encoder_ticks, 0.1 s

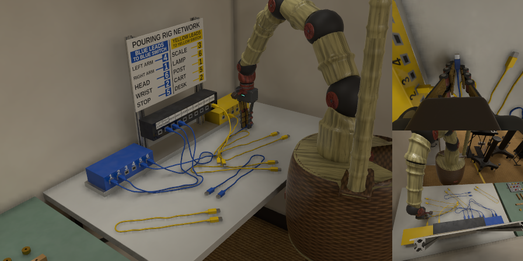R joints 44 39 29 74 0 38 67, 502 -451 19, -1 0 -100, -94 35 1, 14. Torso joints 252. Base. Camera -66 1212 864, 40 -80 -44, -90 -42 -6
2546,2489,2382,2892,2046,2477,2811,14,252,0,0,2048

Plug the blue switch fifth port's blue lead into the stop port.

2545,2466,2380,2907,2046,2487,2795,8,252,0,0,2048
